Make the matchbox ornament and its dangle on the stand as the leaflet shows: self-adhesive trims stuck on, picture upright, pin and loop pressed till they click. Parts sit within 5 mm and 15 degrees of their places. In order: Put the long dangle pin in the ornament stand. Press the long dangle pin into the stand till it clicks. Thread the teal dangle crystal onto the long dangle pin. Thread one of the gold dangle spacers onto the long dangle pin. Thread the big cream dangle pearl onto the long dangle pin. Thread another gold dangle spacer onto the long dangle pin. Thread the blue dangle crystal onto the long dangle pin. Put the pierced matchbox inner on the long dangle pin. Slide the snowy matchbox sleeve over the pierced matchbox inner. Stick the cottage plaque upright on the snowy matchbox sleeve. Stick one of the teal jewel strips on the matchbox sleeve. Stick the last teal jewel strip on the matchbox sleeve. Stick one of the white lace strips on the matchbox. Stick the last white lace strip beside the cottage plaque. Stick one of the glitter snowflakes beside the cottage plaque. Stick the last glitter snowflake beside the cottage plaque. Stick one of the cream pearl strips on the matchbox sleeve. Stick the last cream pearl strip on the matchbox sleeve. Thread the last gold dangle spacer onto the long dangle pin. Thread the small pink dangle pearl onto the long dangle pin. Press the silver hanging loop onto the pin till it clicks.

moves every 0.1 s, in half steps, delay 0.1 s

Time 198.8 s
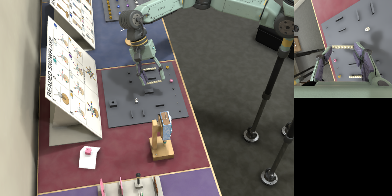C549 R504755494536586464411543513063e554713571

R508480456479522475500
R507482458479522475500
R507484458482524474500
R505484459482522474500
R506486457482522474500
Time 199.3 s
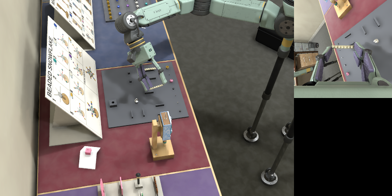C549 R506750483544569442427565521063e553720569

R506488457481522476500
R507490458479524475500
R507490460479522475500
R505492459480522473500
R504492456482522474500
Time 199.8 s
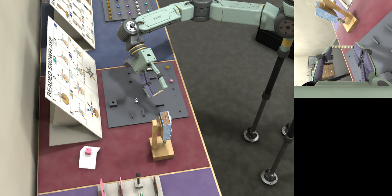C549 R508748472544547424448583521063e554730570

R506494455482524474500
R506494457481522476500
R506492457481522476500
R506492457481522476500
R506492455480524473500
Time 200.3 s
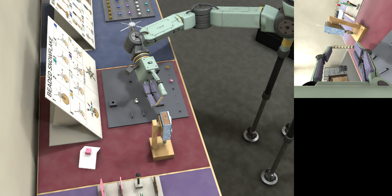C549 R509746460536524410473595515063e557741572

R506494457482524474500
R506494457482522474500
R507492458483520477500
R506494462484518481500
R506496466490514488500
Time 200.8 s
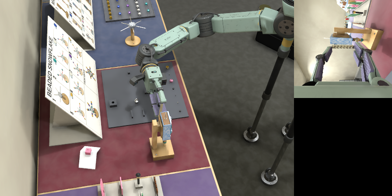C549 R511744449521504402496600503063e561753572

R505498470493508491500
R504498478
R502500488
R500500496
R501500498
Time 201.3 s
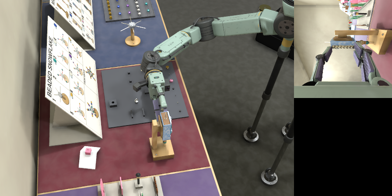C549 R512744444517500402500600500063e562755571

hold
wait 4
R500500494498500499500
R503500486
R505500482496500499500
R505500482
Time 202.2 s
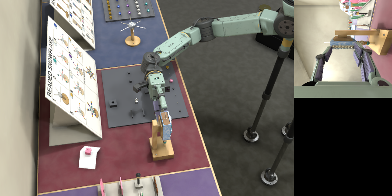C549 R512744442518499402500600499063e561756569

R502500484
R502498488502502501500
R504498491504500501500
R503498493506500502500
R503498493506500500500
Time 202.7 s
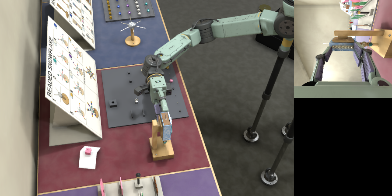C549 R513743439517499402500600499063e560755568

hold
hold
hold
hold
R501500498500500500514
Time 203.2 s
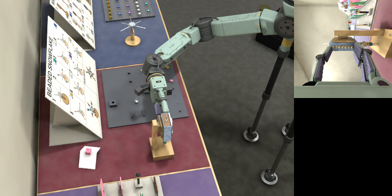C549 R513743438517502401500600502063e560753568

R501500498500500500505
hold
hold
hold
R500500500
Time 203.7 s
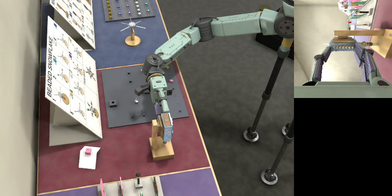C549 R513743438517502401500600502069e560753568

hold
hold
hold
hold
R500500500500500500491
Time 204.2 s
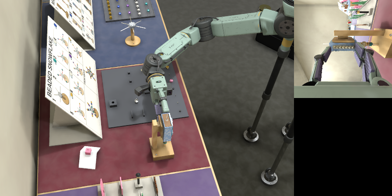C549 R513743438517502401500600502069e560753568

hold
hold
hold
hold
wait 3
R501500498
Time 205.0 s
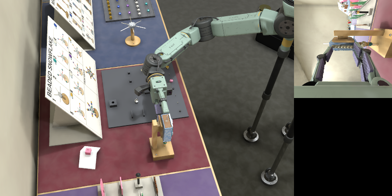C549 R513743438517502401500600502060e560753568

R501500496
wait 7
R501500498
hold
R500500500
hold
hold
R500500500500500500508
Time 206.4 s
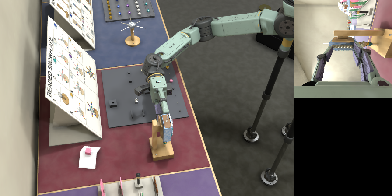C549 R513743438517502401500600502060e560753568

hold
hold
hold
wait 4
R500498500
R501498498502500501500
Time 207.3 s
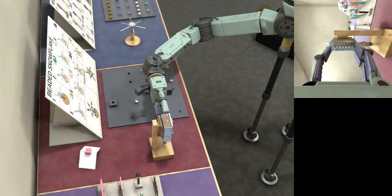C549 R513743438517502401500600502068e560753568

R501498498
R501498498504500501500
R501498498
hold
hold
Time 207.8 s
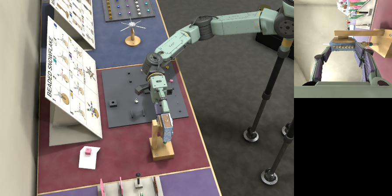C549 R513742438517504402499600504068e559751568

R500498500
hold
hold
hold
R500500500500500500492
hold
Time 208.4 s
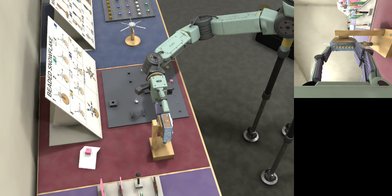C549 R513742438517504402499600504067e559751568

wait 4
R501500498
hold
R500500496
hold
hold
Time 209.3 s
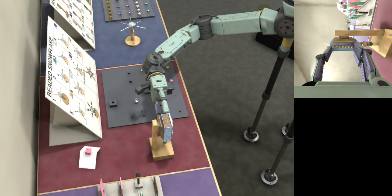C549 R513742438517504402499600504063e559751568

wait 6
R501502498
R500502500
R502504501
R503504499
R503504499
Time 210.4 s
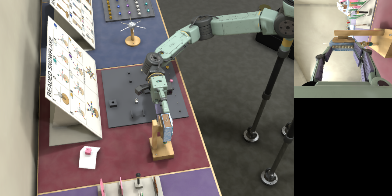C549 R514743438517504402499600504063e559752568

R501502496
hold
hold
R501500498
hold
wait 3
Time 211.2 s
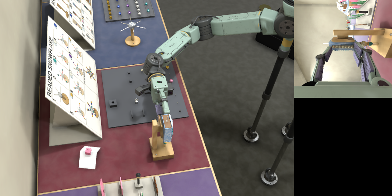C549 R514743437517504402499600504063e559752568

hold
hold
R500500500500500500514
R500500500500500500505
hold
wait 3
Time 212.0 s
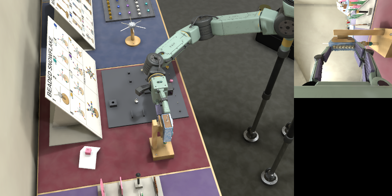C549 R514743437517504402499600504069e559752568

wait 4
R499500502502500501500
R499498502
R499498502502500501500
hold
hold
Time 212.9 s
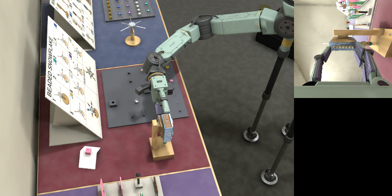C549 R514743438517505402499600505069e559751569

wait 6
R500498500503500499500
hold
hold
hold
hold
R500500500502500501491
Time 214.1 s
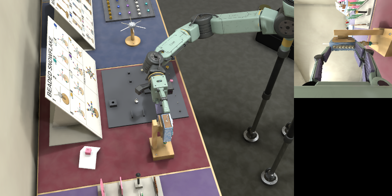C549 R514743438517506402499600506069e559750569

hold
hold
hold
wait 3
R501500498
R501502496498500499500
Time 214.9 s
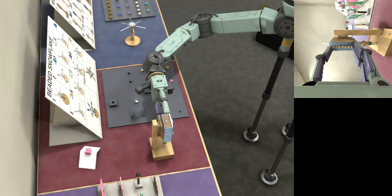C549 R514742438517507402499600507063e558749569

hold
R499500497
hold
hold
R501500498
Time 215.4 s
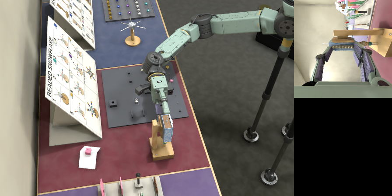C549 R514743437517507402499600506063e558750568

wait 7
R501500498
hold
hold
R501500498
hold
hold
hold
hold
hold
hold
R501500498
hold
R501500496
hold
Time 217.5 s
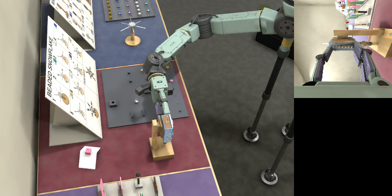C549 R514743437517507402499600507063e558750568

hold
hold
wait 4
R500500500
R499500502500500500514
R499500502500500500505
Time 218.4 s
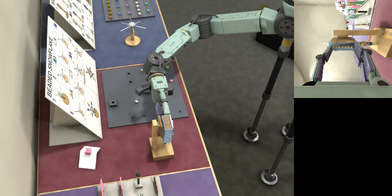C549 R514743437517507402499600507063e558750568

hold
hold
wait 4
R500500500500500500491
hold
hold
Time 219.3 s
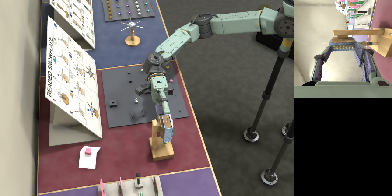C549 R514743437517507402499600507064e558750568

hold
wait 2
R499500502
R499500508
R497500518
R494500528
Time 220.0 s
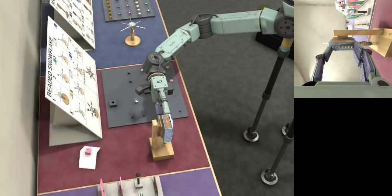C549 R514743438517507402499600507063e559750570

R493500542501496503500
R490502554505494508500
R489504558510488514500
R491506552514480518500
R492508548517476523500
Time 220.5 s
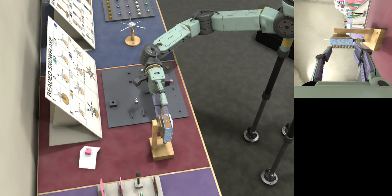C549 R512743450522512403492599511063e560746574

R493508547518476526500
R493510547518476526500
R491510546521476525500
R492508544521476525500
R494508545519476524500
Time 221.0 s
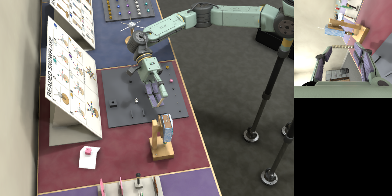C549 R509746463536534413466592522063e556735573

R494508545518476526500
R494508545518476526500
R494508545520476527500
R494510545521476525500
R492510544519476524500
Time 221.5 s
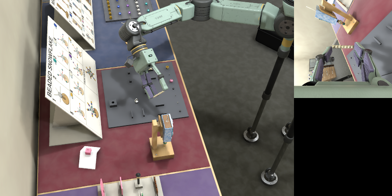C549 R508748474543556429441577526063e554725570

R494510545518476526500
R494512545518476526500
R494512545520476527500
R492514544521476525500
R492514544521476525500e505462504
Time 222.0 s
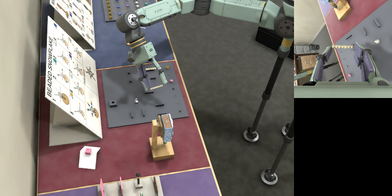C549 R506751486540576449420557522063e554717570

R492514544519476524500
R492514544518476526500
R493516542518478526500
R493516542518478526500
R492516544519476524500
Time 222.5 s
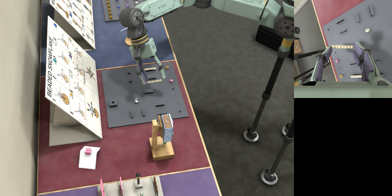C549 R504755498529591471406533511063e555709573

R493516542519476524500
R494516545518476526500
R496516545518476526500
R494516543519478524500
R494518538517480522500
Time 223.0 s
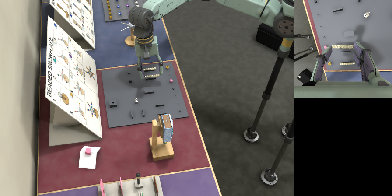C549 R502759509511599491401511493063e559704579

R497522531513484518500
R498528523510488514500
R498524510
R499518502502498501500
R500510500
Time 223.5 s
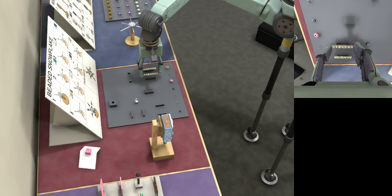C549 R501765515500600500401500483063e561704583

hold
hold
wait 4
R500506500
R499512502
R500516500
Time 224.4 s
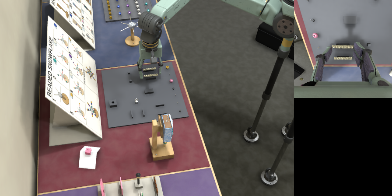C549 R501767515500600500401500483063e561705583

R500514500
R500510500
hold
R500502500
hold
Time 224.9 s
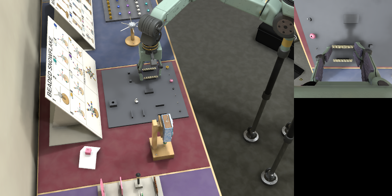C549 R501769515500600500401500483063e561706583

hold
hold
hold
R500500500500500500514
R500500500500500500505
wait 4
R500500500500500500491
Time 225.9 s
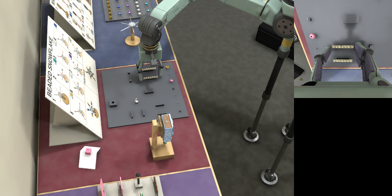C549 R501769515500600500401500483068e561706583

hold
hold
hold
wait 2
R501490498
R502480494497502497500
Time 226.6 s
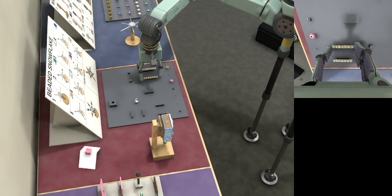C549 R501769515500600500401500483063e561706583

R503474482493510491500
R503472469487516482500
R506474462485520477500
R505476459481522476500
R506478457481522476500
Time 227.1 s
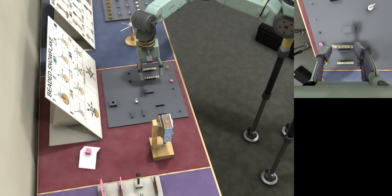C549 R502762507515598488401514496063e558707578

R506478457483522477500
R507478460484522475500
R507478458482524474500
R507480458481524476500
R507480458483522477500
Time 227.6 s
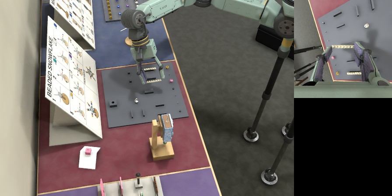C549 R504756496531590468408537512063e555711572

R507478460483522477500
R507478458481522476500
R508480456481524476500
R506484457481524476500
R506484457481522476500
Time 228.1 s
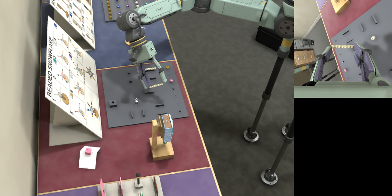C549 R506751485541575448422558523063e553717570

R507486458481522476500
R508486456482524474500
R506488455482524474500
R506490455483522477500
R507492453481522476500
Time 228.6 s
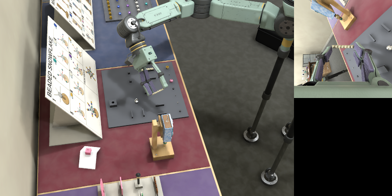C549 R508747473543556429443578526063e554725570

R506492455481524476500
R506492455481524476500
R507490453483524477500
R507492453483522477500
R506492455481522476500
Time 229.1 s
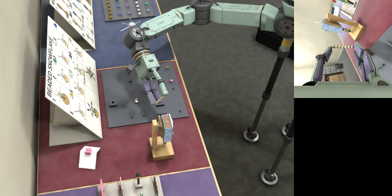C549 R510745461537535414467592522063e556735572

R507494453481524476500
R508492452481524476500
R509492454483522477500
R508492456483522477500
R507494460486518480500
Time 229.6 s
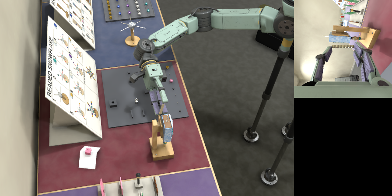C549 R512743449523514404491599512063e559746573

R506496462490514486500
R505496470494508493500
R503498480
R502500488
R500500494
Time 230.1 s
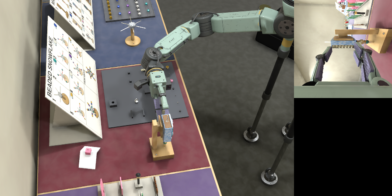C549 R513742442517507402498600507063e559750571

hold
R500500500
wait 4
R501500496498500499500
R503500493
R505500487498500499500
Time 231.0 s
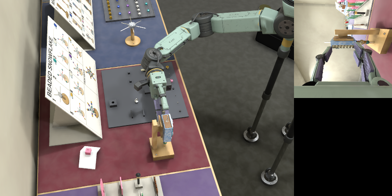C549 R513742441518507402499600506063e559750571

R506500483
R505500482
R502500488
R501498492
R501498492502500501500
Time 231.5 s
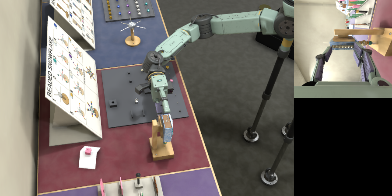C549 R514742438517506402499600506063e559750569

hold
R501500496
hold
hold
hold
hold
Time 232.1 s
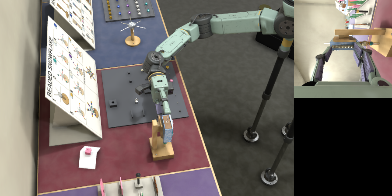C549 R514742437517507402498600507063e558749568

hold
hold
hold
R500500500500500500514
R500500500500500500505
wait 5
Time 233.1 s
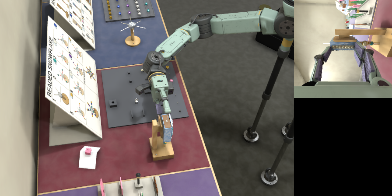C549 R514742437517507402498600506068e558749568

hold
R499502502
R497502507
R495502524502500501500
R493502540504498501506
R493500553507490509500
R491504557513484518500
